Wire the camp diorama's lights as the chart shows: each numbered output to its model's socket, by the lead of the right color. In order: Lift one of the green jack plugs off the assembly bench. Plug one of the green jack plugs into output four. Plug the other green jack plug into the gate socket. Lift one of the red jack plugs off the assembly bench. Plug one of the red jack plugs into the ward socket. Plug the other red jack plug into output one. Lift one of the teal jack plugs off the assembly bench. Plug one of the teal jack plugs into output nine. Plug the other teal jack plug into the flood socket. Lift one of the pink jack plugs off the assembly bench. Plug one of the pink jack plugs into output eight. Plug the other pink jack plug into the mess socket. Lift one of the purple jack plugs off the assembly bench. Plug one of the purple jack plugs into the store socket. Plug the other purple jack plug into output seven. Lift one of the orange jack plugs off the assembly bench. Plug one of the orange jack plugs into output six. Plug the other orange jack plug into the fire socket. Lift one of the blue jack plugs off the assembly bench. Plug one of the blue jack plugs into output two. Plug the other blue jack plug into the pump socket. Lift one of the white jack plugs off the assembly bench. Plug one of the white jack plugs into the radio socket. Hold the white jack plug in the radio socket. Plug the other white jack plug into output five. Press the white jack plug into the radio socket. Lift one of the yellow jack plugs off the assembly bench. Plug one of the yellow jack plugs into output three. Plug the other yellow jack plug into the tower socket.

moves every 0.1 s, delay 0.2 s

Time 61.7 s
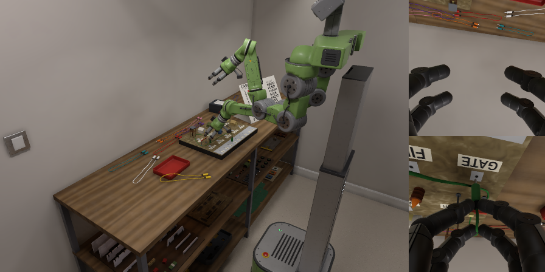C528 R508705638450584522460500408002t519491646i518509646m482508648r482493648e616655624 L515612625435571528460499408060t518538639i518462638m482462639r482538639e577636579

hold
R500500500 L502500501
hold
L502499500
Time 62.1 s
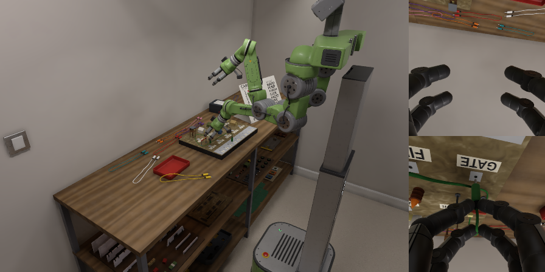C528 R508705638450584522460500408002t519491646i518509646m482508648r482493648e616655624 L515612625435571528460499408060t518538639i518462638m482462639r482538639e577636579

hold
hold
R503500500500501500500
R503502500500502500500
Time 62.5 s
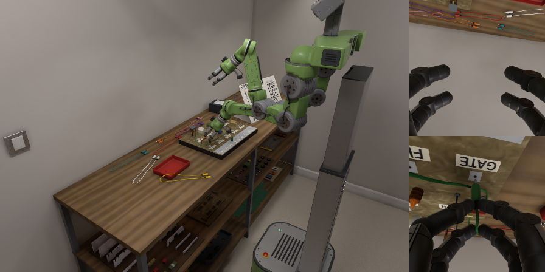C528 R508705638450584522460500408002t519491646i518509646m482508648r482493648e616655624 L515612626435571528460499408060t518538639i518462638m482462639r482538639e577636579

R501503500
R499504501
R499505501
R500505500499500501500
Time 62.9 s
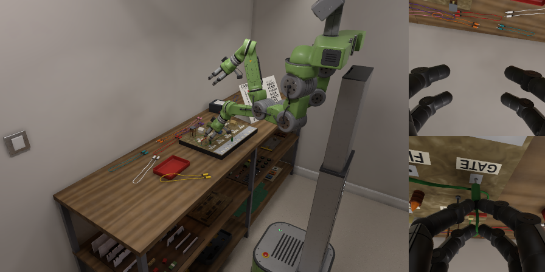C528 R508706638451584523458500409002t519491646i518509646m482508648r482493648e616655624 L515612626435571528460499408060t518538639i518462638m482462639r482538639e577636579

hold
R502501499500500500500
hold
R501500500
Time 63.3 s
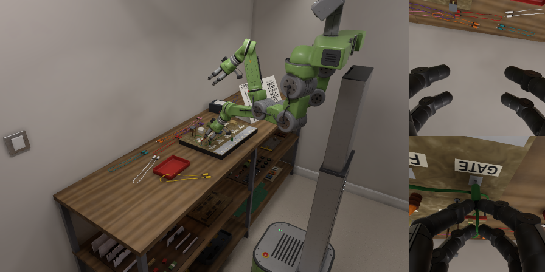C528 R508708638450584522458499409002t519491646i518509646m482508648r482493648e616656624 L515612626435571528460499408060t518538639i518462638m482462639r482538639e577636579

hold
R501502500
R502504500
R502506500t500505498i500493497m500489495r500512495
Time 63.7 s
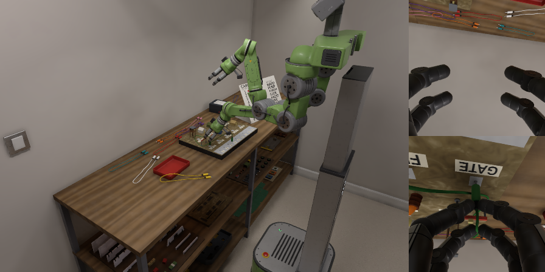C528 R508708638451584522458499409002t519491646i518509646m482508648r482493648e616656624 L515612626435571528460499408060t518538639i518462638m482462639r482538639e577636579

R502508501t500506498i500491497m500487495r500514494
R501508501t500507497i500490496m500486494r500515493
R502509501t500508497i500489495m500485493r500516492
R502509500t500506498i500492497m500488495r500513494
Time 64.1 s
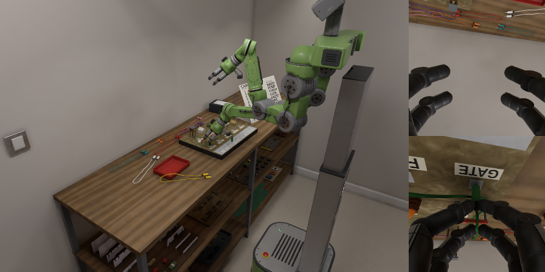C528 R508710638450584522458499409002t518491646i518509646m482508648r482493648e616656624 L515612626435571528460499408060t518538639i518462638m482462639r482538639e577636579

hold
hold
hold
R502503501t501505498i500493497m500489495
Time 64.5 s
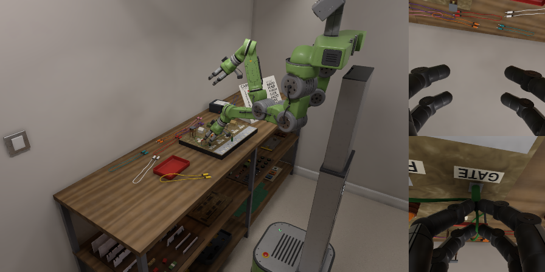C528 R508711638450584522458499409001t518491646i518509646m482508648r482493648e616656624 L515612626435571528460499408060t518538639i518462638m482462639r482538639e577636579

R502501500t501494501i500504501m500502499r500499499
R504498499t500474502i500527502m500526501r500474501
R507496498t500460501i500541501m500541500r500461500
R509491496t500467500i500539500m500541499r500459499
R513490494t500478498r500473497
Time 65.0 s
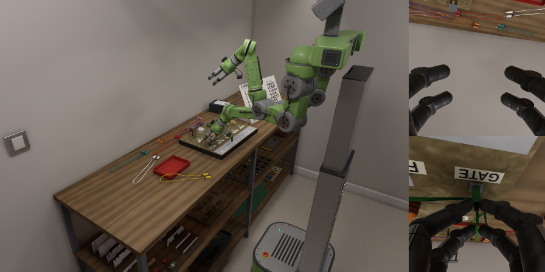C528 R508711638451584522458499409006t518488647i518510646m482509647r482492648e616656624 L515612626435571528460499408060t518538639i518462638m482462639r482538639e577636579

R515489493
R516488493i500504499r500494499
R515483494t500499500
R514477495
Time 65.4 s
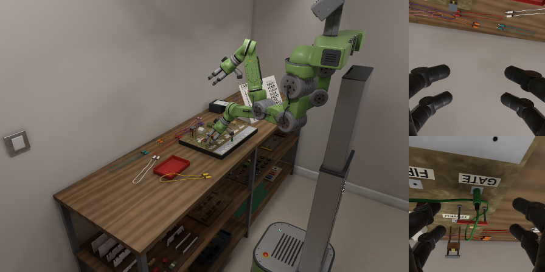C528 R513707636450584522458499409087t518448647i518552647m482552647r482449647e621658624 L515612626435571528460499408060t518538639i518462638m482462639r482538639e577636579

R513469497
R513463500
R518466512499500500500
R525474526498499500500
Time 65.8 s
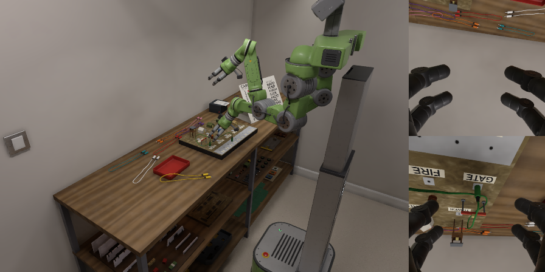C528 R519698634450584522458499409090t518447647i518553647m482553646r482447647e627657623 L515612626435571528460499408060t518538639i518462638m482462639r482538639e577636579

R531484535498499500500
R534490538499499501500
R537490537500498501500
R538486533
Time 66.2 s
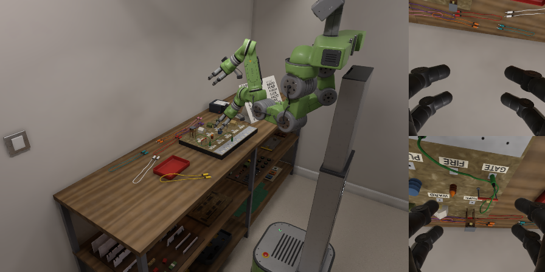C528 R529686643450584520459497409090t518447647i518553647m482553646r482447647e634656626 L515612625435571528460499408060t518538639i518462638m482462639r482538639e577636579

R540481529502500500500
R541479525504500500500
R544481523504501500500
R542485521503502501500
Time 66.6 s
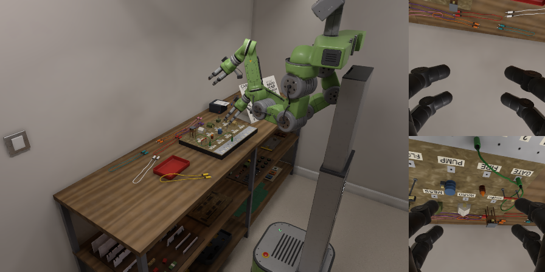C528 R545680658448583519461497408090t518447647i518553647m482553646r482447647e647657627 L515612626435571528460499408060t518538639i518462638m482462639r482538639e577636579

R527491513
R510497504
hold
R499501500500501499500
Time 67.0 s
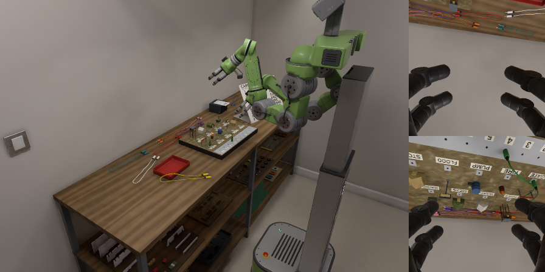C528 R561674666447581523460499408090t518447647i518553647m482553646r482447647e657657624 L516612626435571528460499408060t518538639i518462638m482462639r482538639e577636579

hold
R501499499
hold
hold
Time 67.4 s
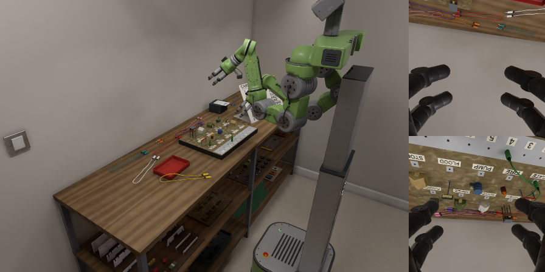C528 R561674666448582523459500409090t518447647i518553647m482553646r482447647e657656625 L515612626435571528460499408060t518538639i518462638m482462639r482538639e577636579

B500501497
B501503487
B503506472
B504509458
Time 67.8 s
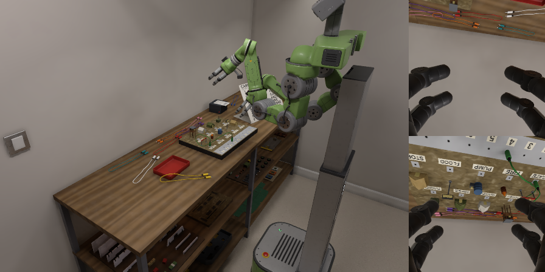C528 R561674666448582523459500409090t518447647i518553647m482553646r482447647e657656624 L516612626435571528460499409060t518538639i518462638m482462639r482538639e577636579

B505512446
B507514437
B508515430
B508515427
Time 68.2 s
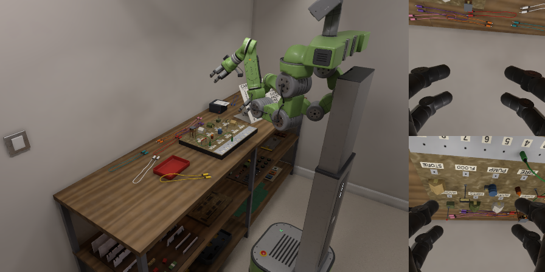C528 R569674674451582529449500414090t518447647i518553647m482553646r482447647e660656621 L519612639439571535449499414060t518538639i518462638m482462639r482538639e575636585

B507516426
B507515429
B507514435
B506512445
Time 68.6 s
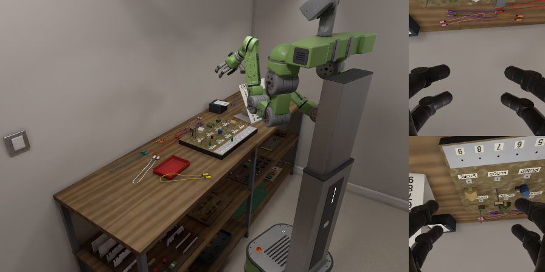C528 R586674685458582539432500427090t518447647i518553647m482553646r482447647e663656614 L530612661448571548432499427060t518538639i518462638m482462639r482538639e572636597

B504509457
B503506469
B501503484
B500502492
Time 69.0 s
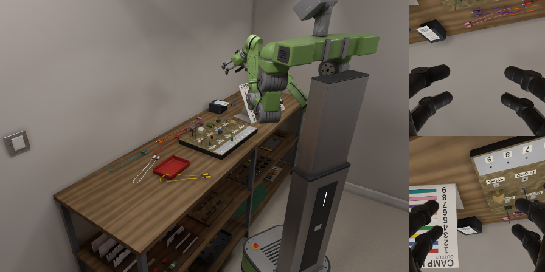C528 R601674690465582546420500440090t518447647i518553647m482553646r482447647e665656607 L541612677456571556421499439060t518538639i518462638m482462639r482538639e573636606

B500504486
B499507471
B499510457
B499513446
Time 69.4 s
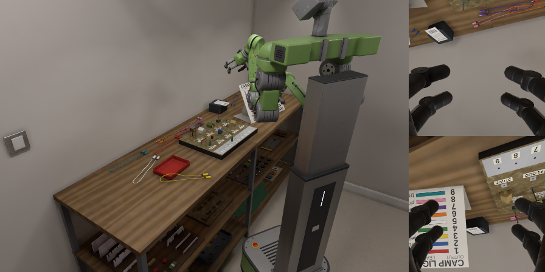C528 R605674691467582547418500443090t518447647i518553647m482553646r482447647e666656605 L545612681459571558418499443060t518538639i518462638m482462639r482538639e573636609

B499515437
B499517431
B499518427
B499518426
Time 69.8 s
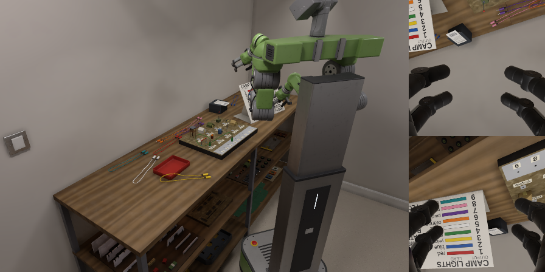C528 R620674691475582552410500457090t518447647i518553647m482553646r482447647e667656597 L559612690468571563410499456060t518538639i518462638m482462639r482538639e576636614

B499516429
B499515436
B499513445
B499510456
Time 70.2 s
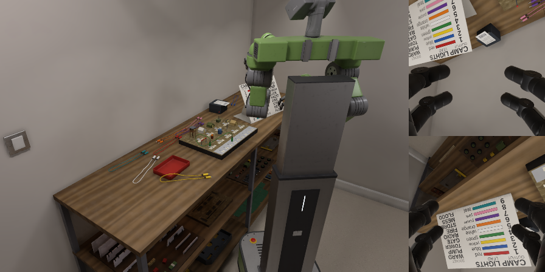C528 R640674687487582556403500477090t518447647i518553647m482553646r482447647e666656585 L581612699483571569403499477060t518538639i518462638m482462639r482538639e581636622

B499507470
B499504485
hold
hold
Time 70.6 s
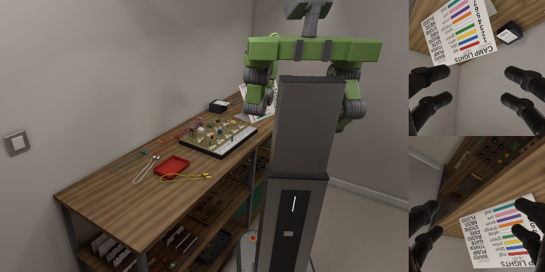C528 R653674682495582557400500491090t518447647i518553647m482553646r482447647e664656578 L595612702492571570401499490060t518538639i518462638m482462639r482538639e585636625

hold
hold
Lt500502501i500498502m500498501r500502501
Lt500511506i500489507m500489506r500511506
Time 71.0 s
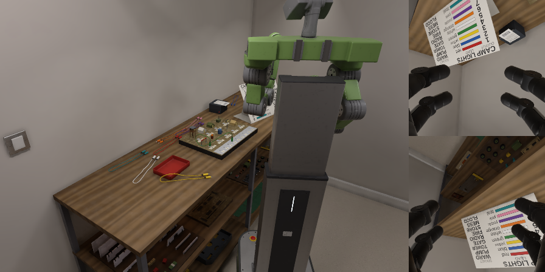C528 R653674682495582557400500491090t518447647i518553647m482553646r482447647e663656577 L596612702493571570400499491060t518538639i518462638m482462639r482538639e585636625

Lt500520509i500477509m500477509r500523509
Lt500527507i500471507m500471507r500529507
Lt500523502i500476502m500475502r500524502
Li500486499r500514499
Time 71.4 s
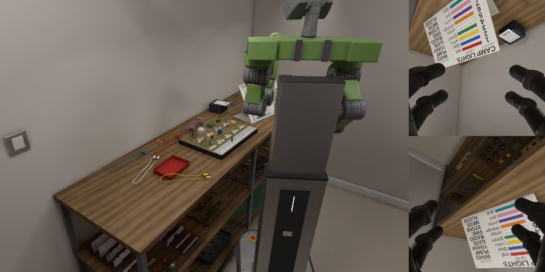C528 R653674682495582557400500491090t518447647i518553647m482553646r482447647e663656577 L596612702493571570400499491082t518549645i518451645m482451645r482549645e585636625

Lt500507499
hold
hold
L497501499500499499500t500499500i500501500m500501500r500499500
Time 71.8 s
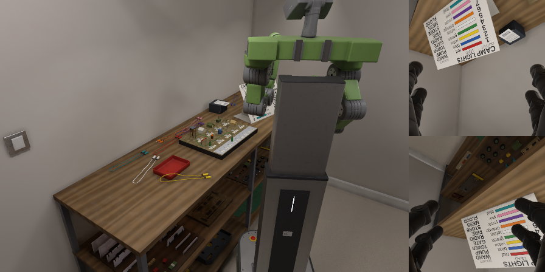C528 R653674682495582557400500491090t518447647i518553647m482553646r482447647e663656577 L596612702493571570400499491126t518572647i518427647m482426647r482574647e585636625

L484512502500493494500t500491500i500506500m500506500r500494500e488508495
L469523505500486488500t500488500i500512500m500512500r500488500e477513488
L460528506500483485500t500489500i500512500m500512500r500488500e474516487
L459527506501483485500t500492500i500511500m500511500r500489500e477516489
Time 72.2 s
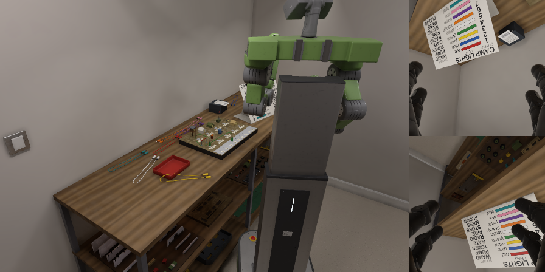C528 R653674682495582557400500491090t518447647i518553647m482553646r482447647e663656577 L593614702493571570401503487126t518571647i518428647m482428647r482572647e583637625

L460526505500482485500t500495500i500511500m500511500r500489500
L460524504500482486500t500496500i500511500m500511500r500489500
L460524503499482486500t500495500i500511500m500511500r500489500
L460524502499482487500t500493500i500511500m500511500r500489500
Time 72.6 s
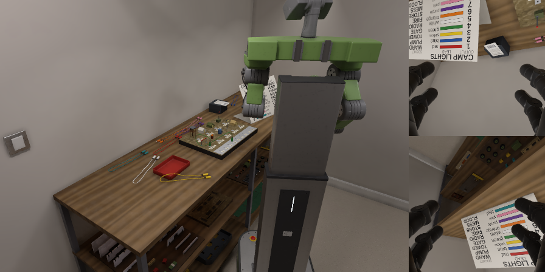C528 R653674682495582557400500491090t518447647i518553647m482553646r482447647e663657577 L576626705491573568411524462099t518558647i518443647m482443647r482557647e573643619

L460523501499482487500t500492500i500512500m500511500r500488500
L459523500499482486500t500492500i500512500m500511500r500488500
L458522500498482486500t500492500i500512500m500512500r500488500
L458522499497482487500t500491500i500512500m500512500r500488500
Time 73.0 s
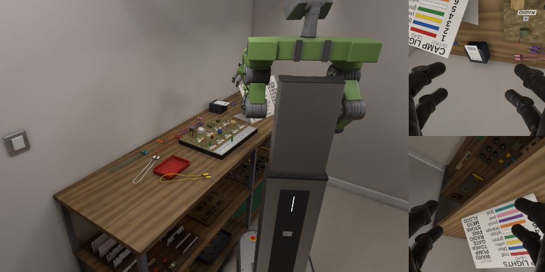C528 R653674682495582557400500491090t518447647i518553647m482553646r482447647e663657577 L559637707489576564431540440079t518551647i518456647m482456647r482544647e565647616

L458522498497481487500t500491500i500512500m500512500r500488500e486503499
L459522497498481487500t500490500i500512500m500513500r500488500e486503500
L458521496498482487500t500488500i500511500m500512500r500489500e485501500
L458520495497482487500t500487500i500506500m500506500r500494500e485499502
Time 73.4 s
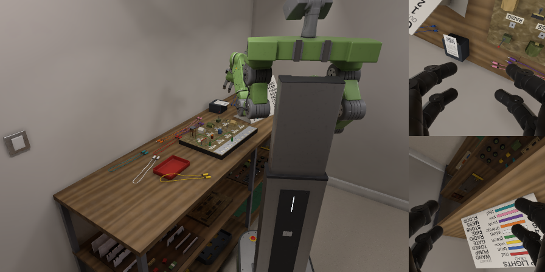C528 R653674682495582557400500491090t518447647i518553647m482553646r482447647e663657577 L540647707489581558459549423054t518540647i518470647m482469647r482530647e559648614

L458520494497482487500t500487500i500504500m500504500r500496500
L458521493497482487500t500497499i500505499m500505499r500495499
L458521492497482487500t500494498i500511497m500511497r500489497
L458520491497482487500t500498500i500501500m500501500r500499500
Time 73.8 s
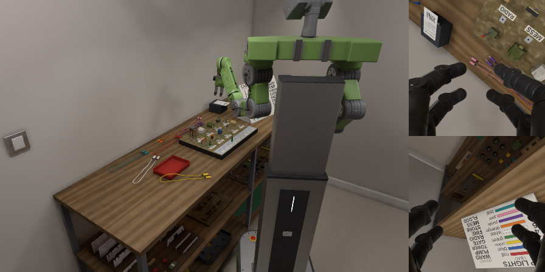C528 R653674682495582557400500491090t518447647i518553647m482553646r482447647e663656577 L522656705491585552492551414030t518525647i518480647m482479647r482520647e552648615

L457519489497482487500t500492498i500505498m500506498r500495498
L457517487497482487500t500500501i500494501m500495501r500505501
L457516485497482487500t500499500r500504501
L456516484496482487500
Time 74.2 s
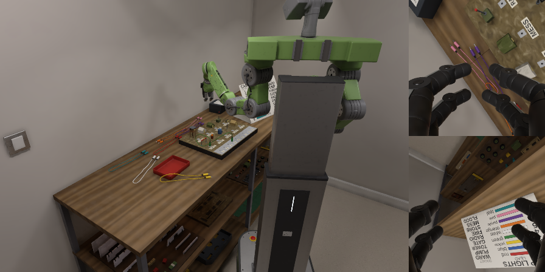C528 R653674682495582557400500491090t518447647i518553647m482553646r482447647e663656577 L504666701496589545526545414019t518520646i518485646m482485646r482515646e544646616

L456516483496482487500
L456516481497482487500
L457515478497482488500e473493500
L457514476497481488500e472492499
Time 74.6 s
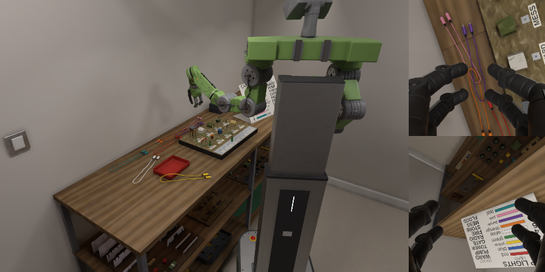C528 R653674682495582557400500491090t518447647i518553647m482553646r482447647e663656577 L485674695504592540556531423022t518520646i518481646m482482646r482518647e533642617

L457513474497481488500e471489498
L458512472497481489500e470486497
L459513469496481489500e470486495
L462512469496483490500e472487494
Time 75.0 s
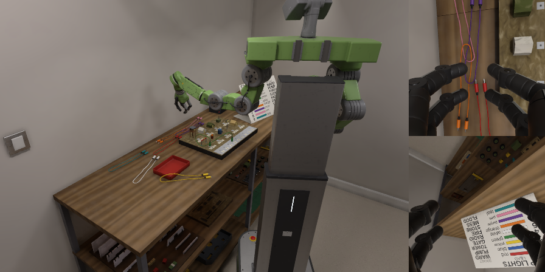C528 R653674682495582557400500491090t518447647i518553647m482553646r482447647e663657577 L466680685511592537579514441023t518520646i518481646m482481646r482518647e520637617

L477506480498490495500
L493501492
L502498499500499501500
L503498500
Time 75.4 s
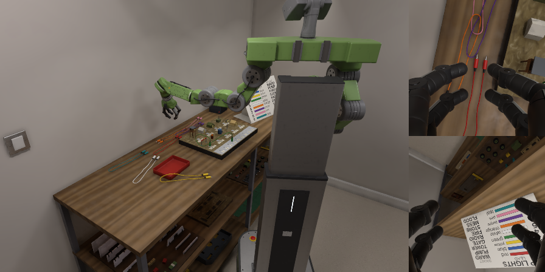C528 R653674682495582557400500491090t518447647i518553647m482553646r482447647e663657577 L450686673516592536592499460023t518520646i518481646m482481646r482518647e509632615

hold
hold
hold
R500501498 L500501498
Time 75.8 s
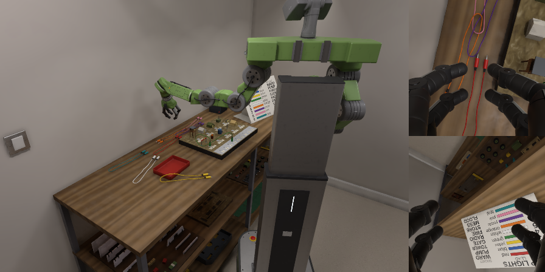C528 R653674682495582557400500491090t518447647i518553647m482553646r482447647e663657577 L451685674515592536592500461023t518520646i518481646m482481646r482518647e509632614

R501507499e500505499 L501506499e499507501
R502515499e500514500 L502514499e499516501
R502522499e500522500 L502521499e499522501
R501526499e500525499 L501525499e499525501
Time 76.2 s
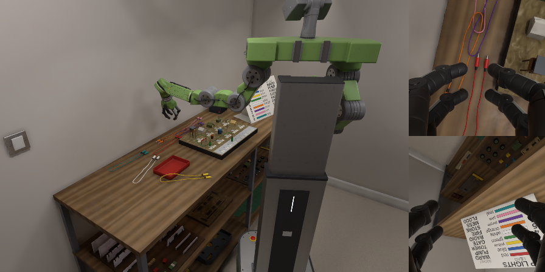C528 R653675682495582557400500491090t518447647i518553647m482553646r482447647e663658577 L450687673515592536592500461023t518520646i518481646m482481646r482518647e509633614

R500528499e500525499 L501527499e499525501
R500525499e500524499 L501525499e499524501
R501523499e500523500 L501522499e499523501
R501521499e500523500 L501520499e499522501
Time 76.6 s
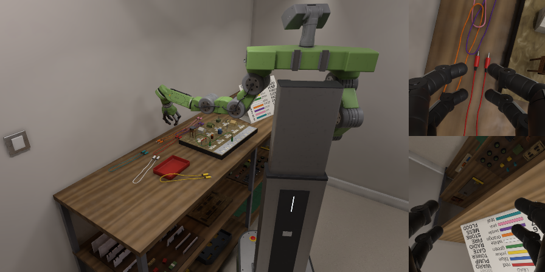C528 R653685682495582557400500491090t518447647i518553647m482553646r482447647e664668577 L451696673516592536592500461023t518520646i518481646m482481646r482518647e509643615

R501521498e500523501 L501520499e499522501
R501518499e500522502 L501518499e499521501
R501512499e500517503 L501511499e499516501
hold
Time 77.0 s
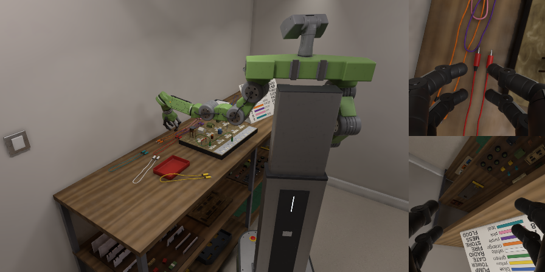C528 R653697682495582557400500491090t518447647i518553647m482553646r482447647e664678577 L450708673516592536592500461023t518520646i518481646m482481646r482518647e509653615

hold
hold
hold
hold
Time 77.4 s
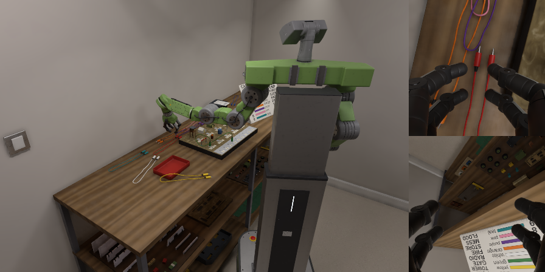C528 R653699682495582557400500491090t518447647i518553647m482553646r482447647e663682577 L450711674515592536592500461023t518520646i518481646m482481646r482518647e509657615

L506511513500504500500
L512521526500507500500
L513524530500507500500
L512522526500506500500
